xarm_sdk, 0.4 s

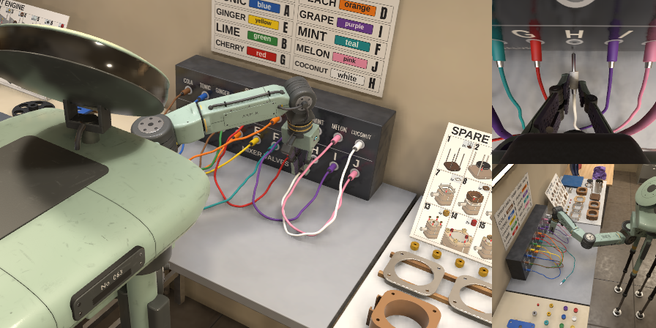R 868 -24 87, 26 0 -97, 1 -100 0, 15. Base. Camera -378 -583 923, 73 43 -52, 53 -85 4
arm.set_servo_cartesian([868.0, -23.7, 87.1, -179.9, -15.0, 0.3])
arm.set_gripper_position(104)
base.move(0.0, 0.0, 0.0)

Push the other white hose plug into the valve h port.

arm.set_servo_cartesian([873.5, -23.7, 87.3, -179.9, -15.0, 0.3])
arm.set_gripper_position(0)
base.move(0.0, 0.1, 0.0)
